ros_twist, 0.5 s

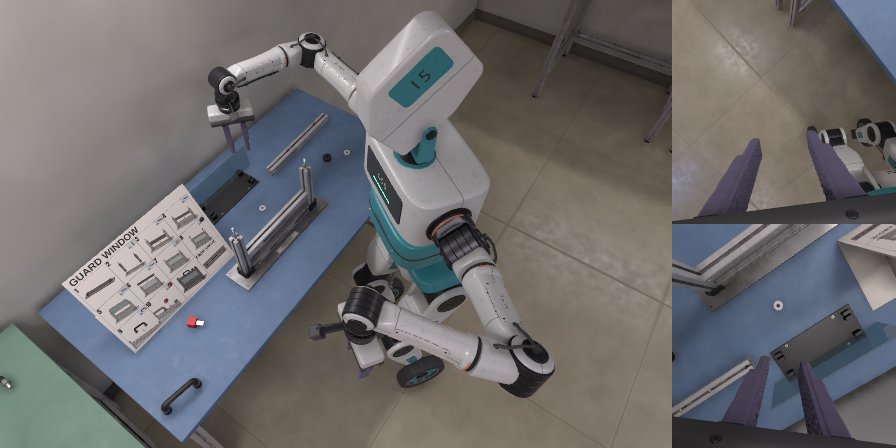R 434 -445 1013, -1 0 -100, 99 -14 -1, 36. L 358 359 1103, 1 0 -100, 0 -100 0, 56. Base. Camera 516 673 2116, -19 -54 -82, -94 35 -1

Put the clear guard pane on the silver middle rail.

right_twist: {linear: {x: -0.002, y: -0.003, z: 0.001}, angular: {x: 0.00, y: 0.00, z: 0.00}}
right_gripper: {position: 0.036}
left_twist: {linear: {x: 0.002, y: -0.003, z: -0.001}, angular: {x: 0.00, y: 0.00, z: 0.00}}
left_gripper: {position: 0.056}
cmd_vel: {linear: {x: 0.000, y: 0.000}, angular: {z: 0.123}}
